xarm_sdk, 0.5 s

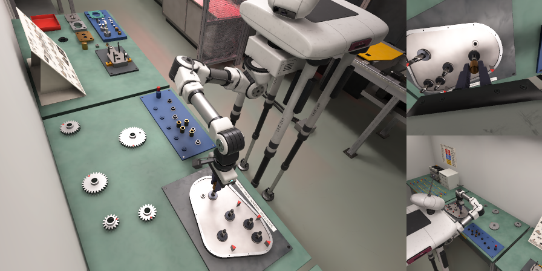R 631 315 89, 0 -1 -100, -12 -99 1, 19. Base. Camera 1008 650 832, -44 -53 -72, -84 53 13
arm.set_servo_cartesian([631.0, 315.1, 88.5, 179.3, -0.2, -6.8])
arm.set_gripper_position(146)
base.move(0.0, 0.0, 0.0)

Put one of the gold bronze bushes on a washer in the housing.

arm.set_servo_cartesian([631.0, 314.1, 72.9, 179.8, -0.4, -6.8])
arm.set_gripper_position(3)
base.move(-0.1, -0.2, 0.0)
